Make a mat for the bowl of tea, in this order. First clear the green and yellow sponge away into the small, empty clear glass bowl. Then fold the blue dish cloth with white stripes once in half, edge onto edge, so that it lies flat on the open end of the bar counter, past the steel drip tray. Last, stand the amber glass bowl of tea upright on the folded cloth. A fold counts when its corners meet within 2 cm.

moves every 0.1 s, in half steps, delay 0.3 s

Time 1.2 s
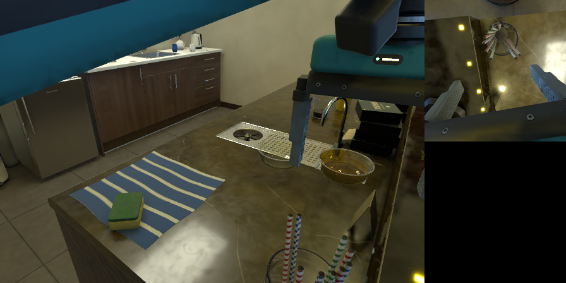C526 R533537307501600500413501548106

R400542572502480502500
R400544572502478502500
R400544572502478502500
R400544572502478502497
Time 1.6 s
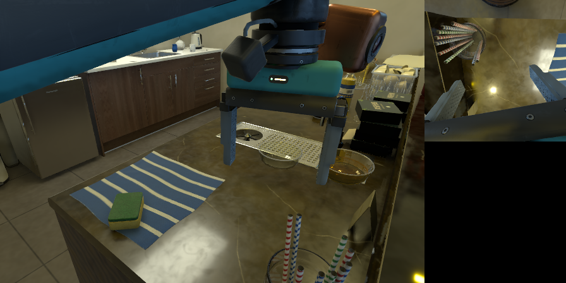C526 R515544320500600499408501538103

R402544572502478502500
R402544572500478500500
R402544572500478500500
R400546572500478502500
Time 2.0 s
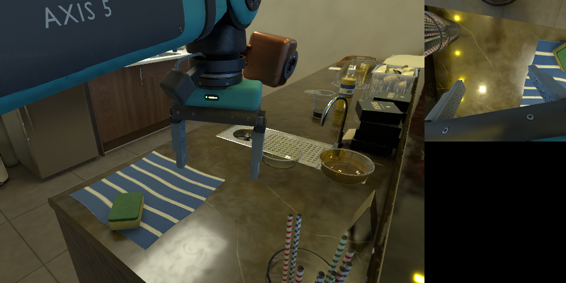C526 R498552333500600500403500526100

R402544574502480502500
R402546574502480502497
R402546574502480502500
R402546572500478502500
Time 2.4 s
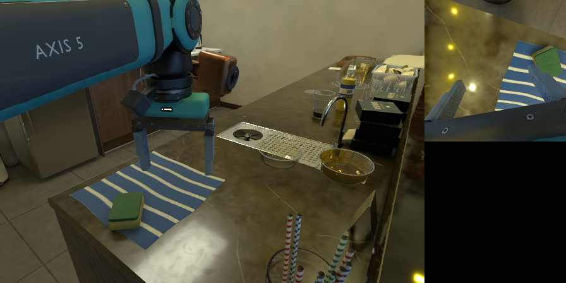C526 R481560346501600499401501512100

R404548571500478502500
R407556569500480502500
R417566560502484502500
R432576551502488502500
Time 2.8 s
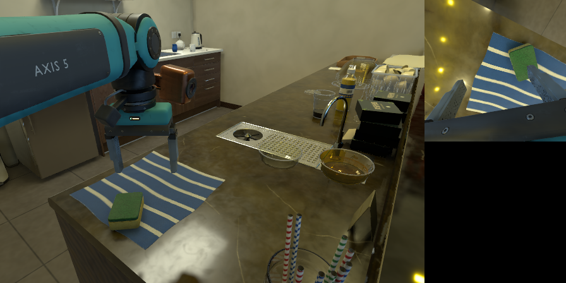C526 R464569359501600499400501500097

R451570536500492502500
R472556521500494502500
R488532509
R496514501
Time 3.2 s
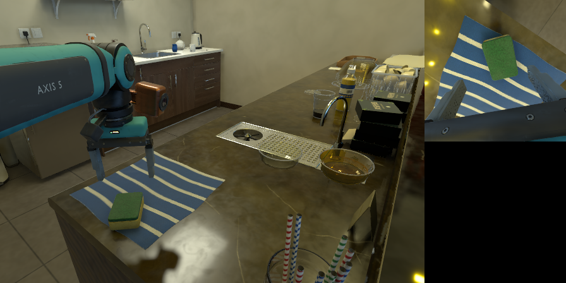C526 R450581369501600500400501490097

hold
hold
hold
hold
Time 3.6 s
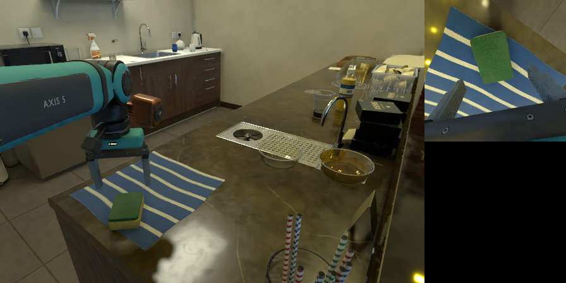C526 R448587371500600500401500488097

hold
R501496496
R501494494
hold
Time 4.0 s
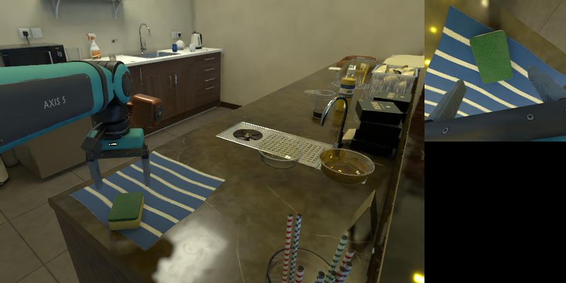C526 R448587371500600500401500488097

hold
hold
R503506493500500500496
R503516487500502500490
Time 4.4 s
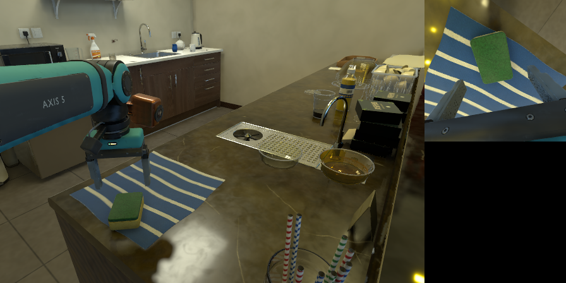C526 R448586371500600500401500488097

R504536481
R503554477
R502566481
R501568487500500500497
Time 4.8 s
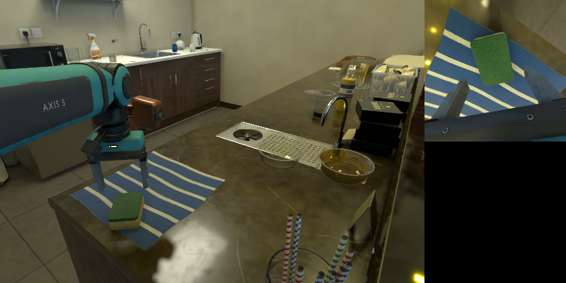C526 R448588370500600500401500489087

R501556494
R500540498
R500520498
hold
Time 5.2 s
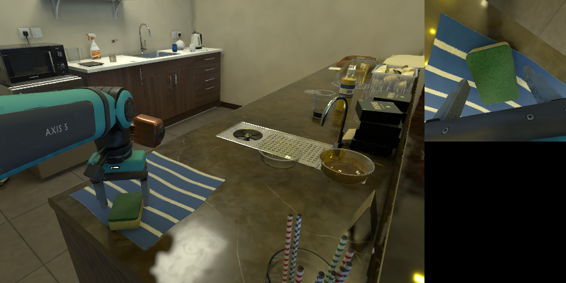C526 R448600367500600499401500489084

hold
R502498498502500500478
hold
hold
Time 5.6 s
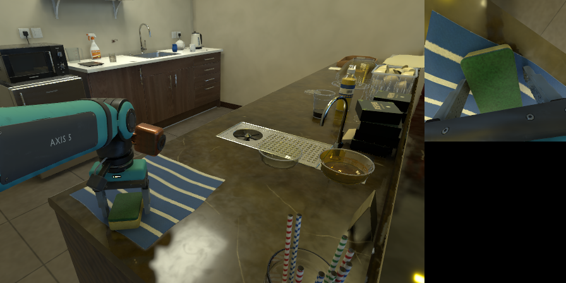C526 R448604368500600499401500489084

hold
R499498496500500500490
R499498496500500500490
R499498496500500500492
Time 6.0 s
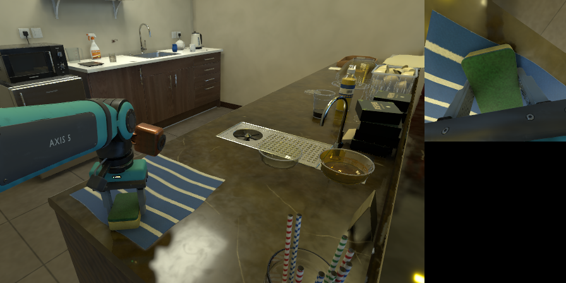C526 R448604368500600500401500489062

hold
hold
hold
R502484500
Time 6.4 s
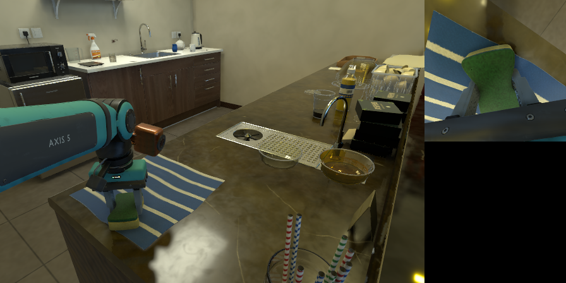C526 R448604367500600500401500489048

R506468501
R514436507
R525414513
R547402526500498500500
